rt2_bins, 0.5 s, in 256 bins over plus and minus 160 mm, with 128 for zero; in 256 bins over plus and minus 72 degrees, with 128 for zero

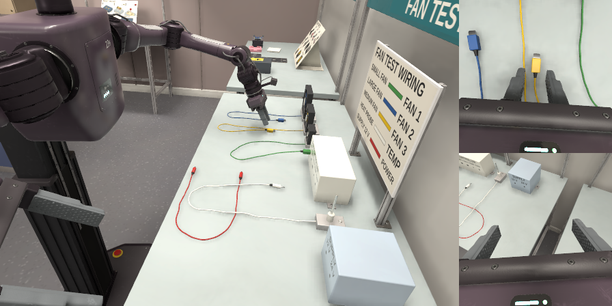R 284 -518 341, 77 22 -59, 33 -94 8, 110. L 610 369 51, 42 -13 -90, -30 -95 0, 31. Base. Camera 418 -706 587, 3 84 -55, 100 -2 2

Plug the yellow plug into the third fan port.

0 128 128 128 128 128 128 0 138 124 106 128 128 129 199 128 128 128
